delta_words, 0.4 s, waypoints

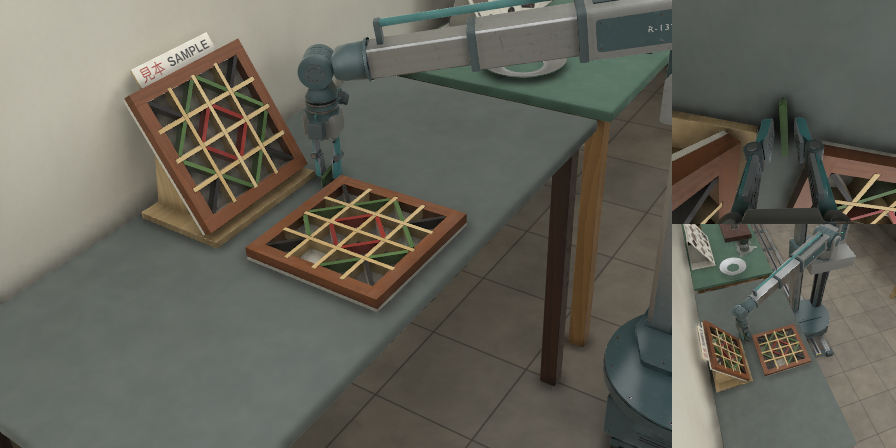R -96 887 1529, 0 100 0, 93 0 -38, 24. Camera 910, -5 56 83, 100 9 0

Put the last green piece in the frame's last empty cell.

R down 1 cw 1 close 24
